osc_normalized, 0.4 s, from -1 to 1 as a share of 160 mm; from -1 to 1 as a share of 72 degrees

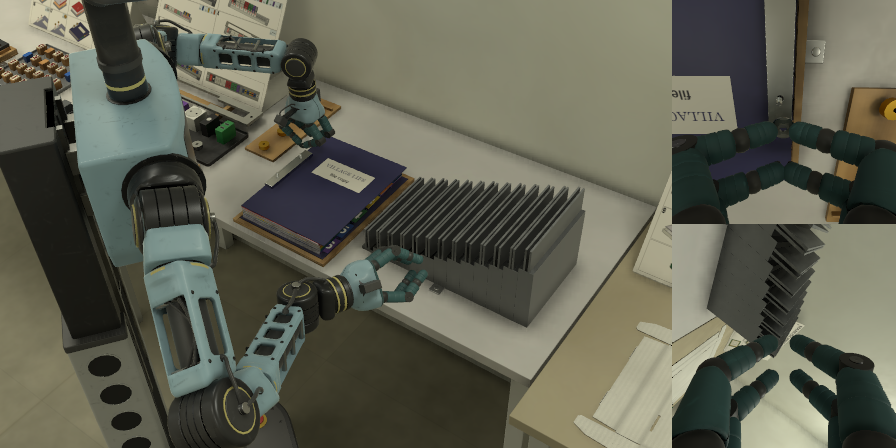R 443 -181 170, 96 23 -14, -5 65 76, 9, tips 19 -13 131, 19 13 131, -19 13 131, -19 -13 131. L 386 362 66, 0 0 -100, -60 80 1, 7, tips 19 11 109, 19 -13 109, -19 -6 108, -19 7 108. Base. Camera 105 -1153 1211, 16 72 -67, 96 -27 -7

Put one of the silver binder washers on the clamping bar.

[0.000, -0.002, -0.001, 0.000, 0.000, 0.000, 0.84, 0.000, 0.000, 0.000, 0.000, 0.000, 0.000, 0.000, 0.000, 0.000, 0.000, 0.000, 0.000, -0.015, -0.011, -0.005, 0.000, 0.000, 0.000, 1.00, 0.000, 0.000, 0.000, 0.000, 0.000, 0.000, 0.000, 0.000, 0.000, 0.000, 0.000, 0.000, 0.000, 0.000, 0.000]
